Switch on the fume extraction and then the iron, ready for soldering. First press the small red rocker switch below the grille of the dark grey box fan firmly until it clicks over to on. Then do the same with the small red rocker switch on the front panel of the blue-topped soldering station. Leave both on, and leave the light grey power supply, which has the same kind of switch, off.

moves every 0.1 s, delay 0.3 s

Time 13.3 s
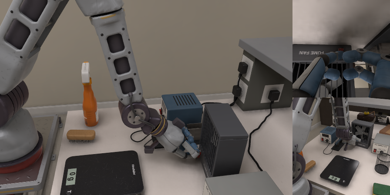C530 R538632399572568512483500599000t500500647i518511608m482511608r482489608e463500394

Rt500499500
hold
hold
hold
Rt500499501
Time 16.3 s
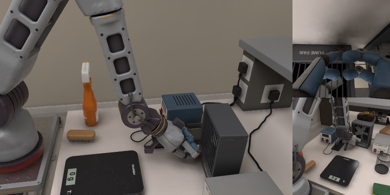C530 R538632399572568512483500599000t500500647i518511608m482511608r482489608e463500394

hold
hold
hold
hold
hold
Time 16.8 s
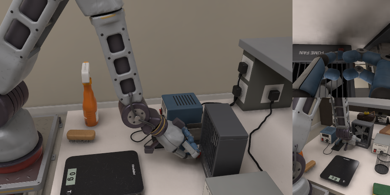C530 R538632399572568512483500599000t500500647i518511608m482511608r482489608e463500394

hold
hold
hold
hold
Rt499500500
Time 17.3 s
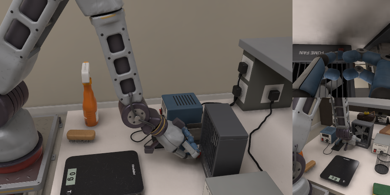C530 R538632399572568512483500599000t500500647i518511608m482511608r482489608e463500394

hold
hold
hold
Rt500499500
Rt500500499
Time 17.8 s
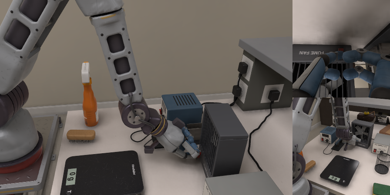C530 R538632399572568512483500599000t500500647i518511608m482511608r482489608e463500394

Rt500499500
hold
hold
hold
Rt501500500
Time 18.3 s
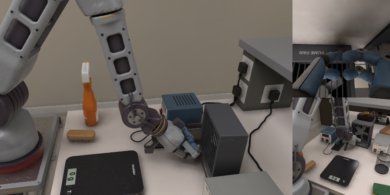C530 R539632399572568512483500599000t500500646i518511608m482511608r482489608e463500394

R499500500
R497500500
R495499499
R492497498
R490496498
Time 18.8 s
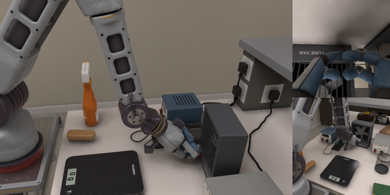C530 R538632399572568512483500599000t501500646i518511608m482511608r482489608e463500394

R489495500
R489495501
R487493501
R487491502500500501500
R487489504
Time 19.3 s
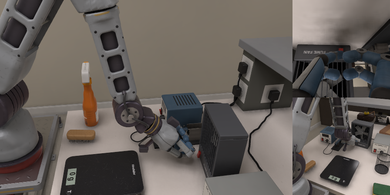C530 R534631399572568512483500599000t501500646i518511608m482511608r482489608e460498394

R488486506500500501500
R487485508500500502500
R487485511500500502500
R488485514500500503500
R488485517500500503500
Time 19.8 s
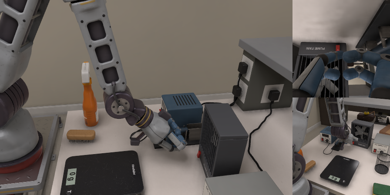C530 R527625401572569512484500599000t501500646i518511608m482511608r482489608e453493395

R488485521500499504500
R489487525500499504500
R490488528500499504500
R490490532500499504500
R490492534500499504500
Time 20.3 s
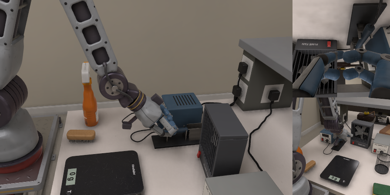C530 R521618409568573512483499599000t501500646i518511608m482511608r482489608e440487399

R490494536500499504500
R490496536500500503500
R490499536500500503500
R491501536
R492502535500499502500
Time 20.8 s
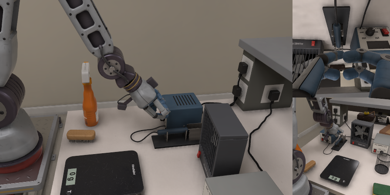C530 R516614423563576513482498598000t501500646i518511608m482511608r482489608e431484405

R493504533
R493507530
R493510527
R494510524
R495510521
